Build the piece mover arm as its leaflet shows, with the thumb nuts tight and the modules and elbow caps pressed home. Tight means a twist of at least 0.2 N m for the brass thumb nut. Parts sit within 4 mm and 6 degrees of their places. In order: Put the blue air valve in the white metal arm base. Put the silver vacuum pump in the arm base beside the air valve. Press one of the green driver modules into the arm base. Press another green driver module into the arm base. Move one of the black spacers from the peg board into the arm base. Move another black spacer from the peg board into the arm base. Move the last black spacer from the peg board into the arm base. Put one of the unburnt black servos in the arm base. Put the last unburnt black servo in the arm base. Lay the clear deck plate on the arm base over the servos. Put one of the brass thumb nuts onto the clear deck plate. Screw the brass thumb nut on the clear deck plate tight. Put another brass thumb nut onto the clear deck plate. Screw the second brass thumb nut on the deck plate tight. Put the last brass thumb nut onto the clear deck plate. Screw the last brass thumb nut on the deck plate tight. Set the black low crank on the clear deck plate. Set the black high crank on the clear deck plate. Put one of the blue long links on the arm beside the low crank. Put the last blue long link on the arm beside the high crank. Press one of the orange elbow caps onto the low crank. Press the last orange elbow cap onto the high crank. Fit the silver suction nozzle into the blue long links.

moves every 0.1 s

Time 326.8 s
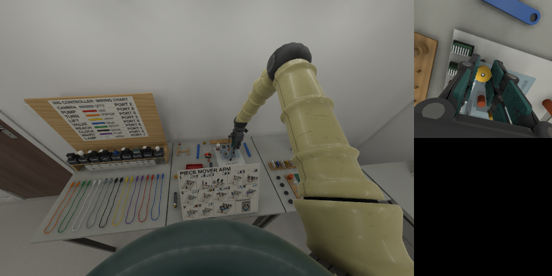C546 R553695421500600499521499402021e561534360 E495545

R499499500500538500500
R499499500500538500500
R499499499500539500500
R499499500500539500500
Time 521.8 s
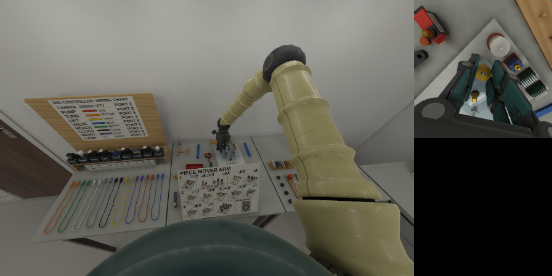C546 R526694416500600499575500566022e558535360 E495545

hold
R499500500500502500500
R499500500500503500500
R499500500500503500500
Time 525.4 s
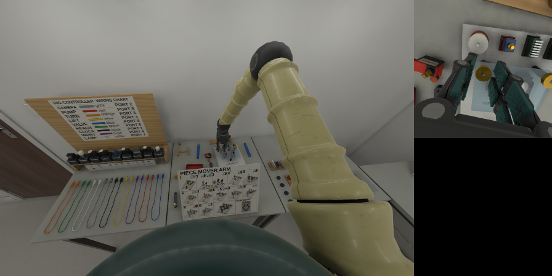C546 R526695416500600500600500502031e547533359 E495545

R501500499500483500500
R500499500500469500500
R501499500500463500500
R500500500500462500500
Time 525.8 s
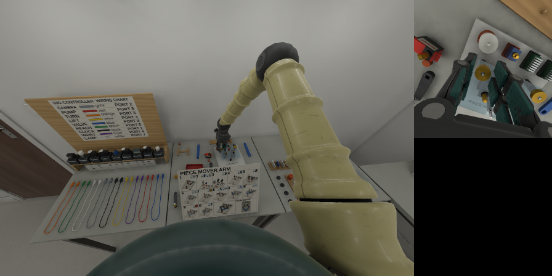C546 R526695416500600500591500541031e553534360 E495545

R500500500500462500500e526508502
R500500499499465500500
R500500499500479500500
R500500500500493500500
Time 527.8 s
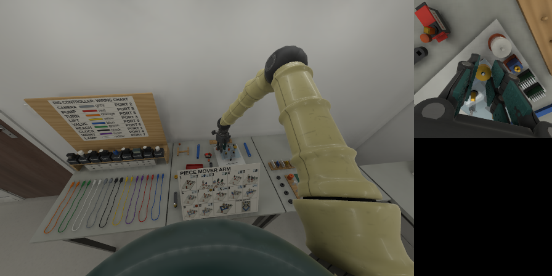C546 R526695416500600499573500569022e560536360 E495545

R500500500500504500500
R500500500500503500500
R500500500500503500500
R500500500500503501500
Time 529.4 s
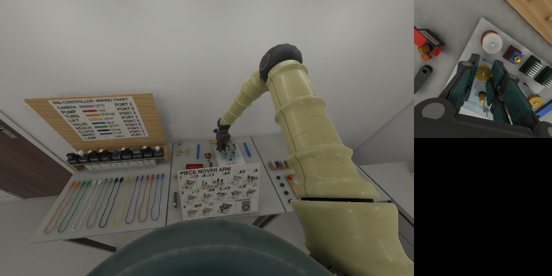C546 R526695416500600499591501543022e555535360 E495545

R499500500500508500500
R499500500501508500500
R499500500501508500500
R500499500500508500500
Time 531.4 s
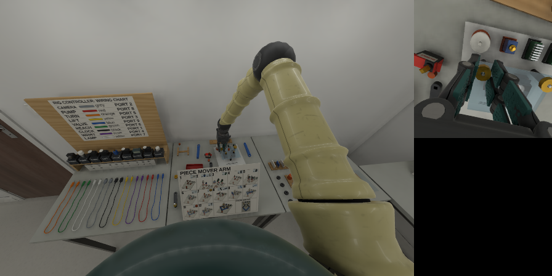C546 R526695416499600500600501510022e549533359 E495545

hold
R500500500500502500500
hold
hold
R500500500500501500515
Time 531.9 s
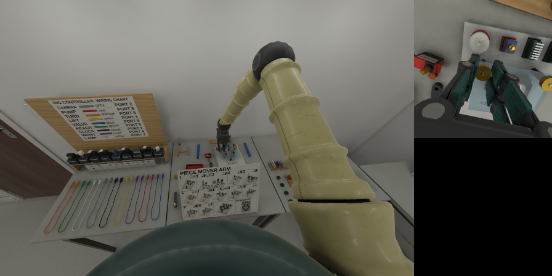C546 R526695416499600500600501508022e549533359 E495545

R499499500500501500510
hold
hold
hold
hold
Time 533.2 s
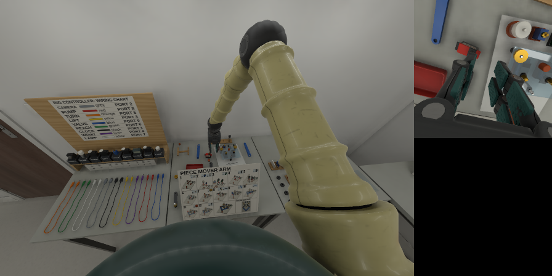C546 R509684404500600500600500508037e535521353 E495545

R459499475500499500497
R460500474
R458500473
R457500472499499500500
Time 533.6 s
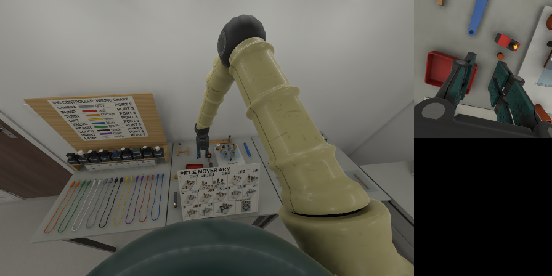C546 R492684394500600500600500509034e519519348 E495545

R458500473
R458500472
R458500472500499500505
R458499473
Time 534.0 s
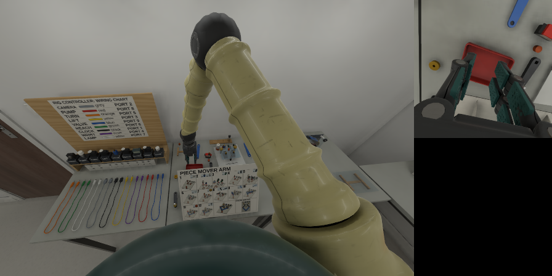C546 R472684380500600500599500510039e503518340 E495545

R459500474500499500497e478501489
R459502473e487504495
R464511476e489512500
R470522481e490523506
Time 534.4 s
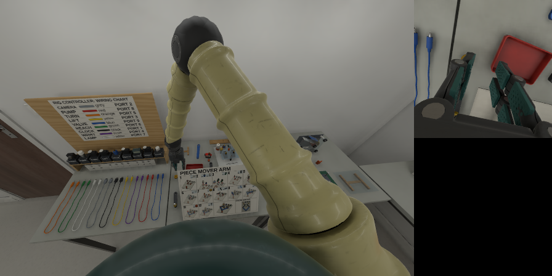C546 R454686368501600500599499511036e494520337 E495545

R477531486500499501500e494530511
R487534491e498532514
R496529496e502527513
R499520498e504520510
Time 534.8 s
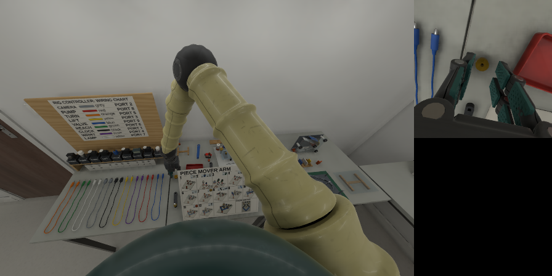C546 R448700364500600500599500512036e493533342 E495545

R499512498e505513508
R499507499
R499505501e504507504
R500504501
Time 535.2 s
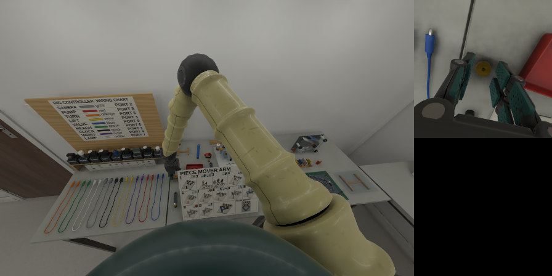C546 R447704364500600500599500512036e495537345 E495545

R500503500e506505505
hold
R500501500e505504504
hold
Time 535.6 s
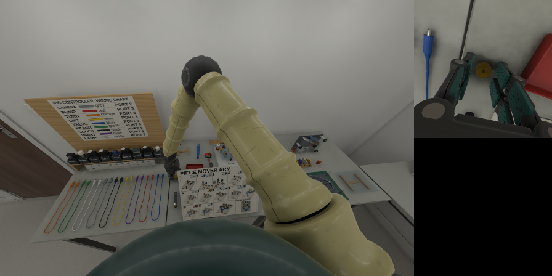C546 R447705364500600500599500512036e497539346 E495545

hold
R500500500
hold
hold
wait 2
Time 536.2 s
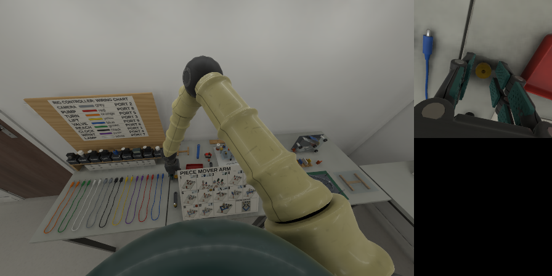C546 R447705364500600500599500512036e497539347 E495545

R500500501e504503503
R500501502500500499500
R500502501e507505505
R500503500
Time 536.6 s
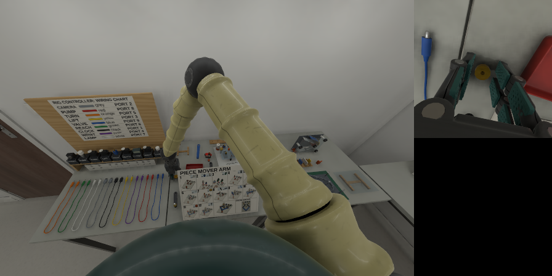C546 R447705364501600500599499512036e499541348 E495545

R500503500e507505505
R500502499
R500502499e507505505
R500502500
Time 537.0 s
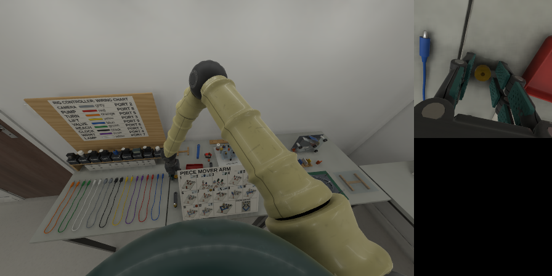C546 R447707364501600500599499512036e502543350 E495545

R500502500e508505505
R500502499
R500502500e508506504
R500500500e500500500
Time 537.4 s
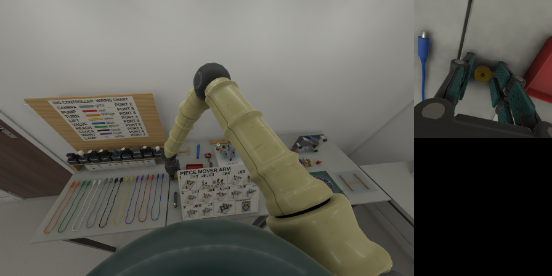C546 R447707364501600500599499512036e505545352 E495545

hold
hold
hold
hold
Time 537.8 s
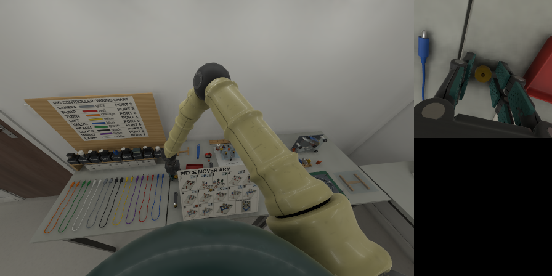C546 R447708364501600500599499512036e504545352 E495545

hold
R500499500
R500498500500500500464e507501503
hold
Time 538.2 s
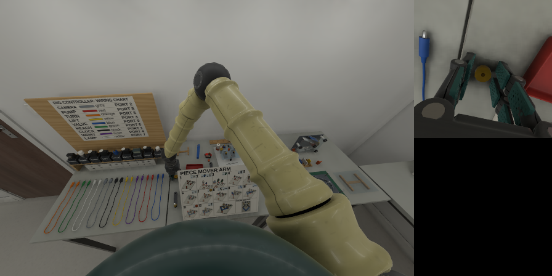C546 R447707364501600500599499512036e505545352 E495545

hold
hold
hold
R500500500
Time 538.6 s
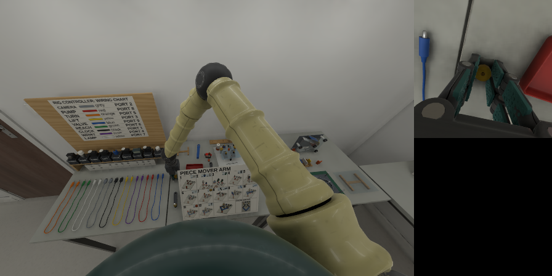C546 R447707364501600500599499512022e506545352 E495545

hold
hold
hold
R500489500
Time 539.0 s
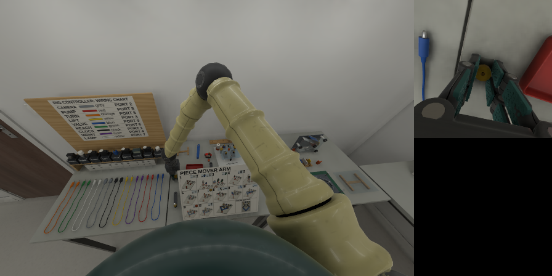C546 R447707364501600500599499512021e506545352 E495545

R500477500
R501464502e515473498
R505458504
R516462507499498500500
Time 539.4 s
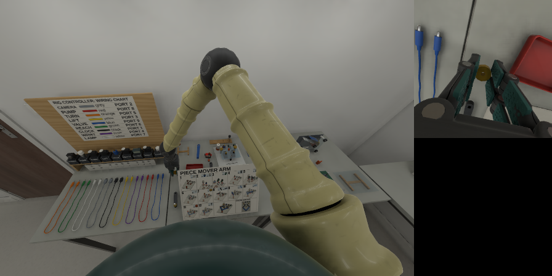C546 R448693365500600501599500512021e511533351 E495545

R527471510499495500500e536479504
R534484512500490500500
R535495512500485500500e538498510
R535500512499482500500
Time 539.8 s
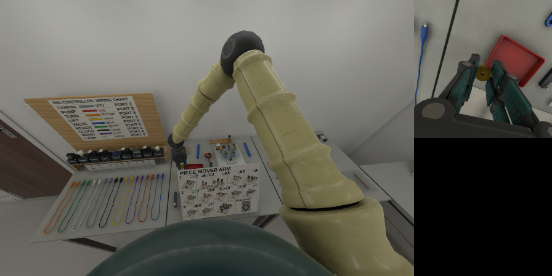C546 R462685370500600500596500527021e526527354 E495545

R535501513500482500500
R536500513500482500500
R536499511500482499500e538503506
R536499511500482499500
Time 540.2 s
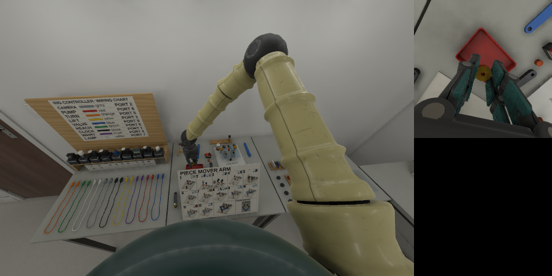C546 R478685376500600500585500553021e544529357 E495545

R537499513500482500500
R537500513500482500500e540505502
R536500511500483500500
R535500511500483500500
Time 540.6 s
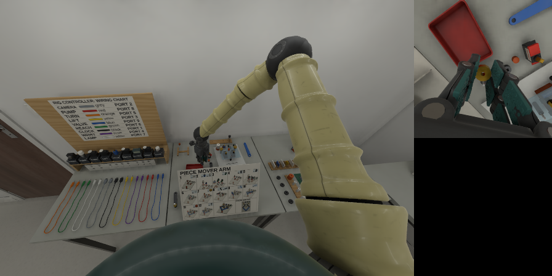C546 R494685381500600500568500574021e561530358 E495545

R535500512500482500500e538506499
R535501512500482499500
R535501512500482499500e536507497
R534501512500482500500
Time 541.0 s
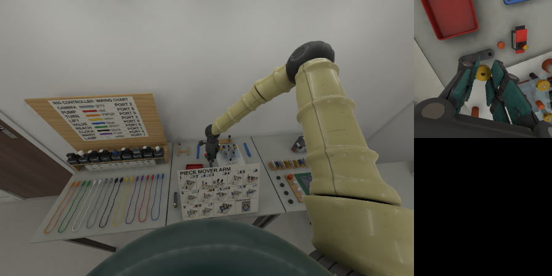C546 R509686387500600500544500590021e577533358 E495545

R535500512500482500500
R535500512500483500500e535507493
R535499513500483500500
R536499512500483500500
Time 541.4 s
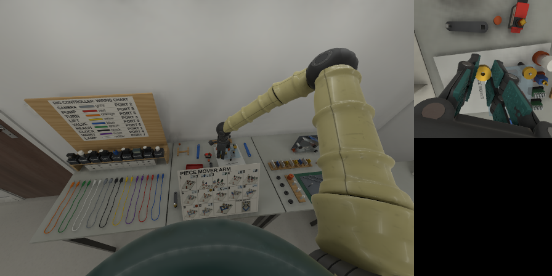C546 R525686393500600499518501598021e593536355 E495545

R536499511501485500500e533506490
R534501511501491500500
R531504511
R521507508
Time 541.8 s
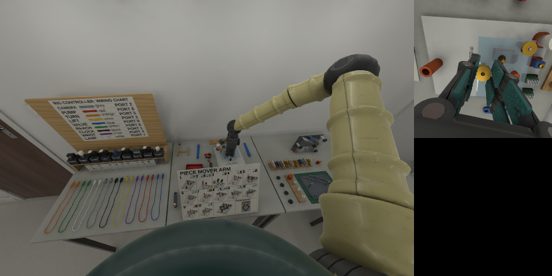C546 R540686398499600500504500600021e605539351 E495545

R511509504
R503507501
R500504501
R499503501
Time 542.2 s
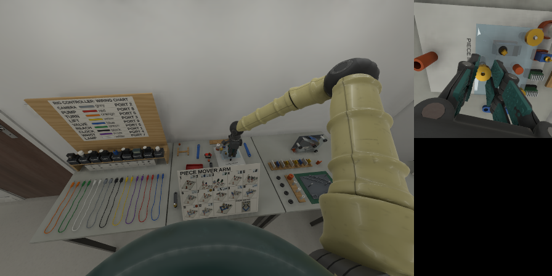C546 R543690400500600500504500600021e606541352 E495545

R499503500
R499502500
R500502500
R500501499
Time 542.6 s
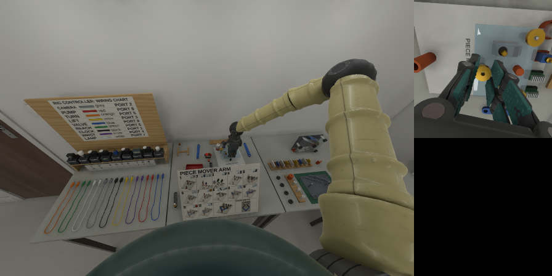C546 R543691400500600500504500600021e606542352 E495545

hold
hold
R499500500
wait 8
R500500499
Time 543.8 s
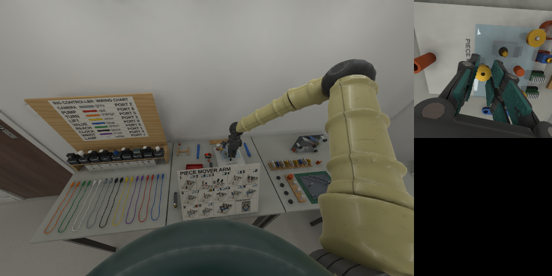C546 R543691400500600500504500600021e606542352 E495545

R501500499500499500500
R501500499e504503499
R500500499
hold
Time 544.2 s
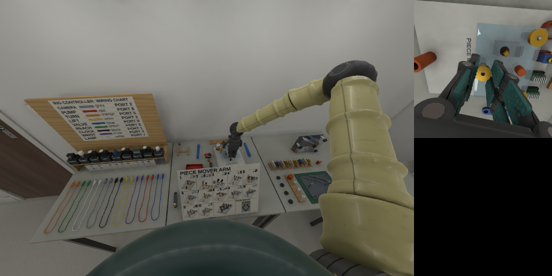C546 R543691399500600500503500600021e607543352 E495545

hold
R499500499
R499501499
R500502500
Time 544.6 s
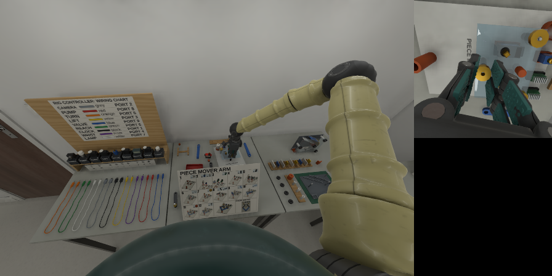C546 R543692399500600500503500600021e606543352 E495545

R500502500
R500502499
R500502499
hold
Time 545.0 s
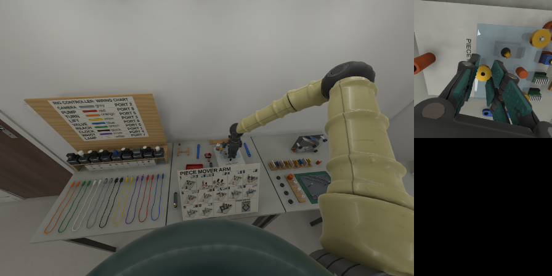C546 R543693399500600500503500600021e606544352 E495545

R500502500
R500502500
R499502500
R499502500
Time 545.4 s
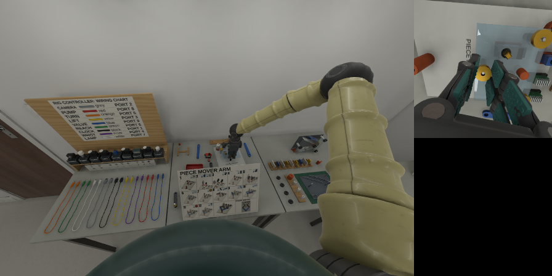C546 R543694399500600500503500600021e606544353 E495545

R500501500
R500499500
hold
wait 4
R500500500500502500500
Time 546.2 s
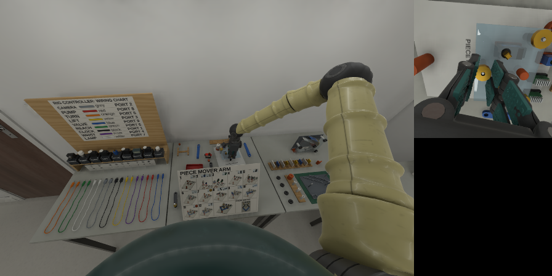C546 R543694399500600500503500600021e606544353 E495545

R500500500499509500500
R500501500499516500500
R500501500500518500500
R500501499500518499500
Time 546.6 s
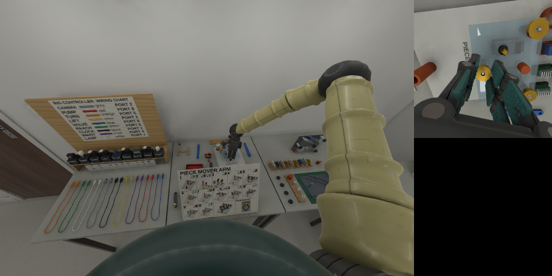C546 R543694399500600500523500597021e604543353 E495545

R500501499500518499500
R500501499500518500500
R500501499500518500500
R500501499500518500500
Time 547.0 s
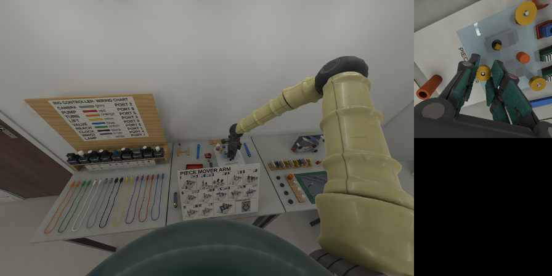C546 R543694399500600500549500587021e600540354 E495545

R500501499500519500500
R500501499500518500500
R500501499500518500500
R500500499500518500500
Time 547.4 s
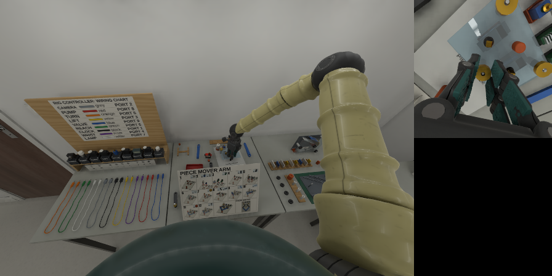C546 R543694399500600500571500570021e596538355 E495545

R500501499499518500500
R500501499499518500500
R500501499500518500500
R500500499500518500500
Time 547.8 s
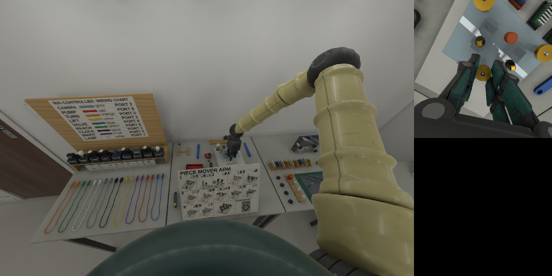C546 R543694399500600500588500548021e592535355 E495545

R500500499500518500500
R500501499500518500500
R500501499499518500500
R500500499499518500500
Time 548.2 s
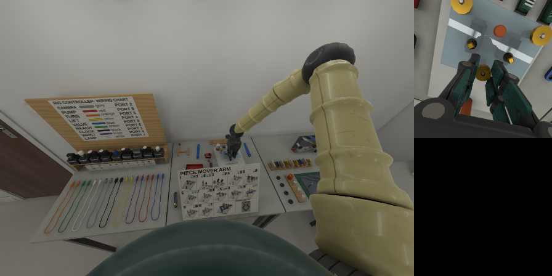C546 R543694399500600500598500522021e587533356 E495545

R500500499500518500500
R500501499500518500500
R500501499500518500500
R500500499500518500500
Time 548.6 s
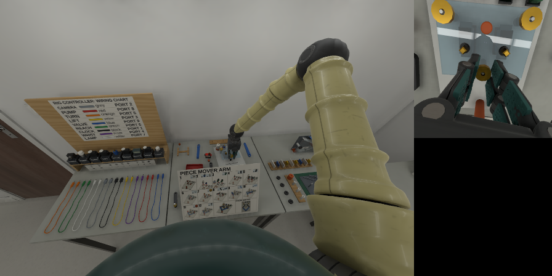C546 R543694399499600500600501494021e581530356 E495545

R500500499499518500500
R500501499500518500500
R500501499500518500500
R500500499500518500500
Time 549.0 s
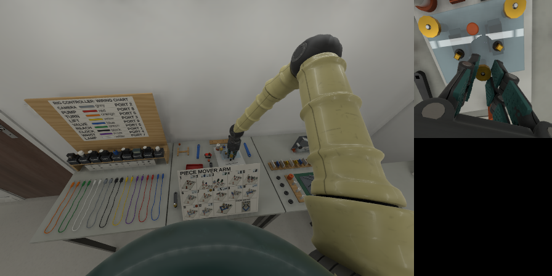C546 R543694399499600500594501467021e576529356 E495545

R500500499500518499500
R500501499499518500500
R499501499499518500500
R500501499500518499500
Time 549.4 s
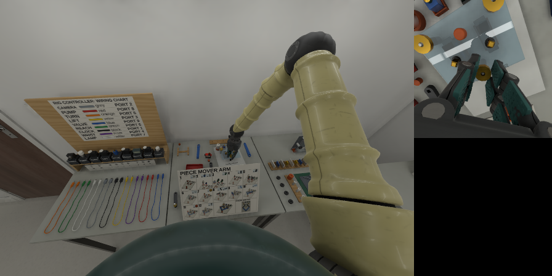C546 R543694399499600500581500442021e570527357 E495545

R500500499500518500500
R499500499500518500500
R500501499500518500500
R499500499499518500500
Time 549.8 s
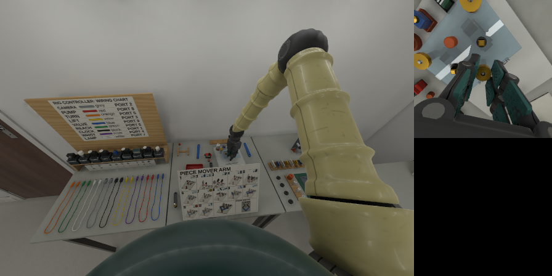C546 R543694399499600500562501422021e565526357 E495545

R499500499499518499500
R499500499500518500500
R499501499500518500500
R500500499500515500500
